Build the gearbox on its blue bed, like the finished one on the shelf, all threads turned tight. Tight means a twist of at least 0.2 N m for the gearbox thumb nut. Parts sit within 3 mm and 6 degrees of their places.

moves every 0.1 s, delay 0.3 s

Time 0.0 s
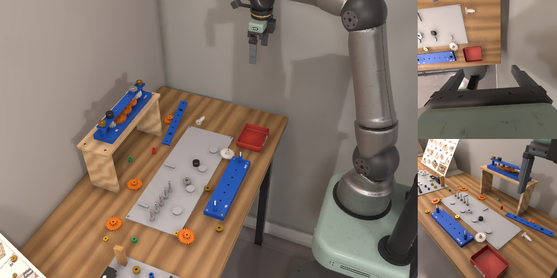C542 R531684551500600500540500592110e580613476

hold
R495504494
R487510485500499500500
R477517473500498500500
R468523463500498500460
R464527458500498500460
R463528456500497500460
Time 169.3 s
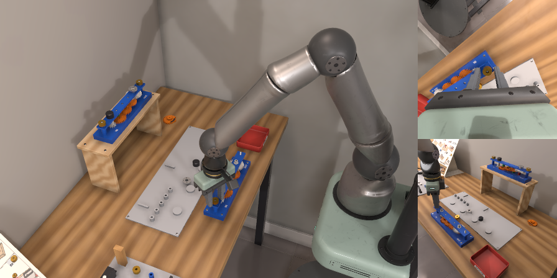C542 R493742445500600501420501440031e555618443

R500501500500504500500
R500501500500523500500e500501490
R500501500500544500500
R500501500501553500500
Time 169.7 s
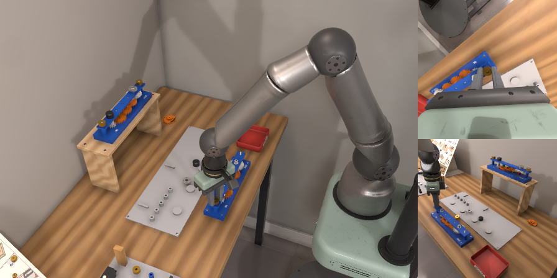C542 R493742445500600500420500440019e554618443

R500501500501554500500
R500501500500555500500
R500501500500555500500e500502483
R500501500500554500500
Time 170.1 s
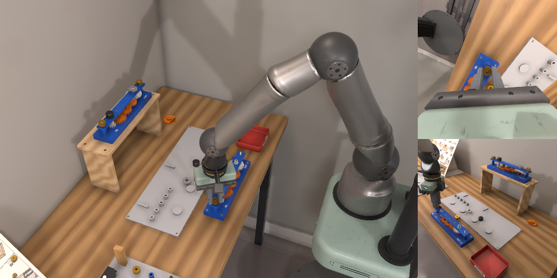C542 R493743445500600500400500491019e555618438

R500500500500555500500
R500500500500554500500
R499500500501554500500e499505481
R499500500501554500500
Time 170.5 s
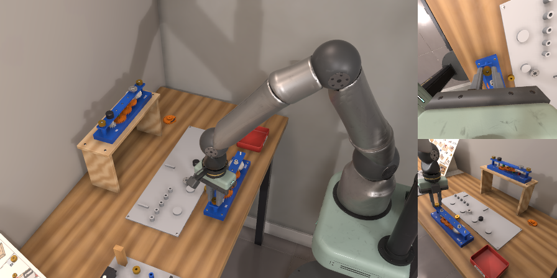C542 R493743445500600500426500568019e554619432

R499500500500554501500
R499500500500554501500e499507480
R499500500500554500500
R499500501500554500500
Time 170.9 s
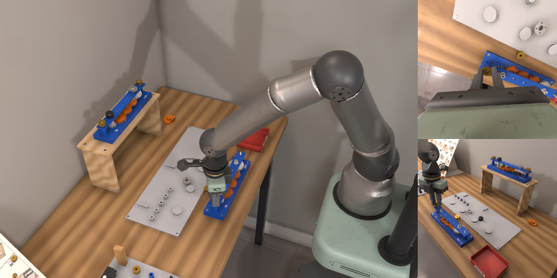C542 R493743445501600500501500600019e554621424

R500500501500554500500e499510477
R500500501501554500500
R500500501501553500500
R500500501501553500500
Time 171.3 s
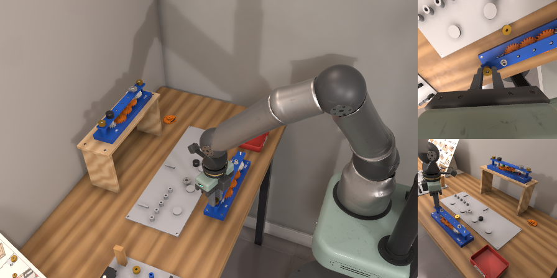C542 R493743445500600500575500566019e554624416

R500500501501554500500e498516475
R500500501500554500500
R500500501501554500500
R500500501501554500500e497520475
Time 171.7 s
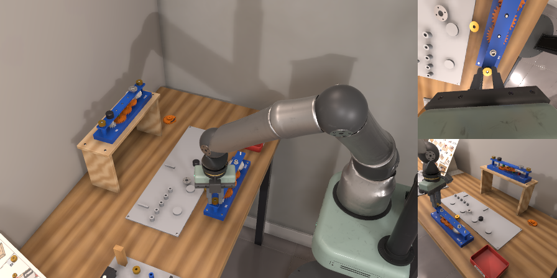C542 R493743445500600500599500489019e553629406

R500500501501554500500
R500500501501554500500
R500500501500550500500e497520481
R500500500501531500500
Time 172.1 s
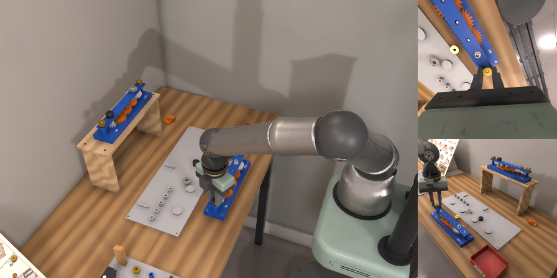C542 R493743445500600500559500419019e552637395

R500500500501510500512
R500500500500501500500
hold
hold
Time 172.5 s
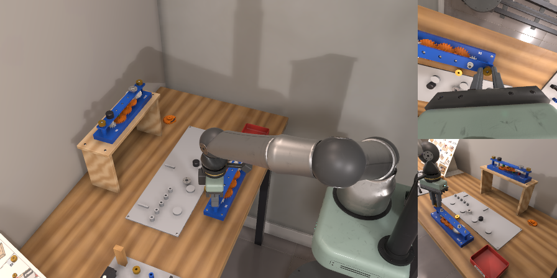C542 R493743445500600500495500400019e551645388

R500500500500496500500
R500500500500477500500
R500500501500456500500
R500500501500447500500
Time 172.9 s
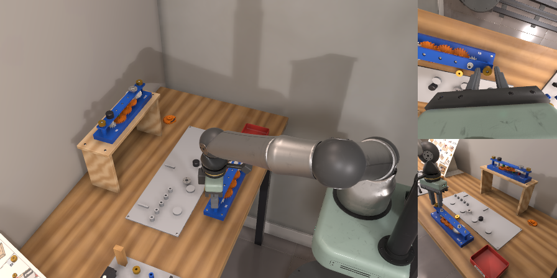C542 R493743445500600500494500400031e551645388

R500500500500446500500e503482519
R500500500500447500500
R500500500500446500500
R500499500500446500500
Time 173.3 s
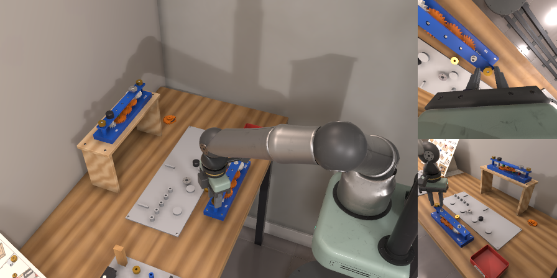C542 R493743446500600500548500412031e552638394

R500499500500446500500e503486521
R500500500500446500500
R500500500500446500500
R500500500500446500500
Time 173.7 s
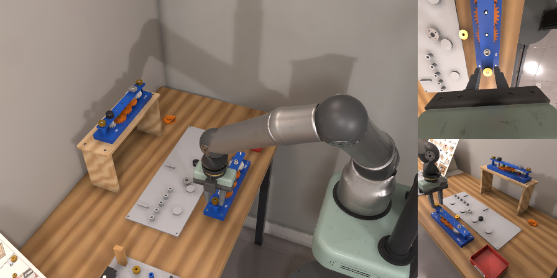C542 R493743446500600500597500476031e553630404

R500500500500447500500e501491519
R500500500500447499500
R501500500500446499500
R500499500500446500500
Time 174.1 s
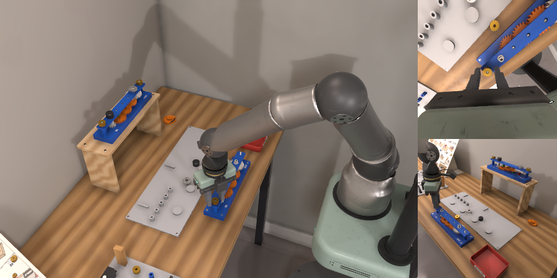C542 R493743446500600500583500556031e554625414

R500499500500446500500
R500500500500446500500e500495515
R500500500500447500500
R500500499500446500500
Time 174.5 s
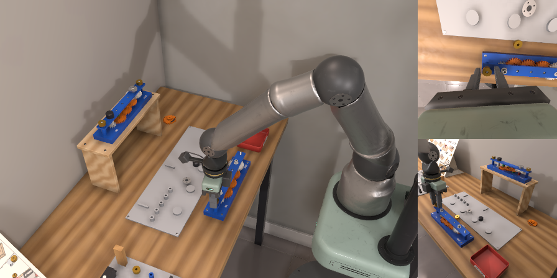C542 R493743445500600500504500600031e554620425

R500500500500446500500
R500500501500447500500
R500500500500447500500e500499512
R500500500500446500500
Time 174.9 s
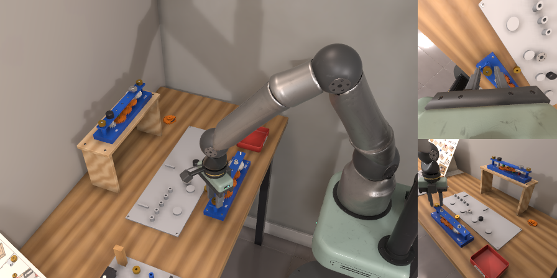C542 R493743445500600500436500577031e554619430

R500500500500446500500
R500500501500446500500
R500500500500450500500
R500500499500470500500
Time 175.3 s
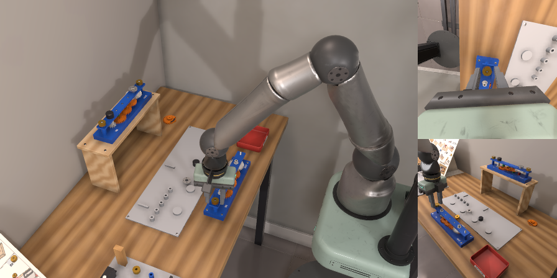C542 R493743445500600500400500494031e555618439

R500500500500490500500
hold
hold
R500500500500500500469
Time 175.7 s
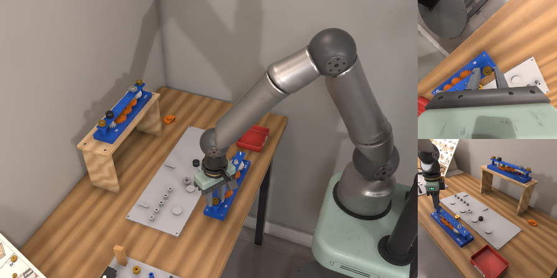C542 R493743446500600500419500441031e555618442

hold
R500501500
hold
R500501500500504500500
